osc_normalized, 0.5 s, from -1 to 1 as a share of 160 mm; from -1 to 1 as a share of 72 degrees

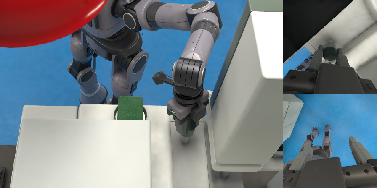R 376 -251 1308, 0 0 -100, 0 -100 0, 94. L 281 655 1301, 1 18 -98, 100 -10 -1, 34. Camera 725 873 2243, -39 -34 -86, -71 71 4

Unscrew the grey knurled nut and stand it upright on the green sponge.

[0.000, 0.000, 0.000, 0.000, 0.000, 0.000, -1.00, 0.008, 0.001, 0.021, -0.001, -0.001, 0.274, 0.48]
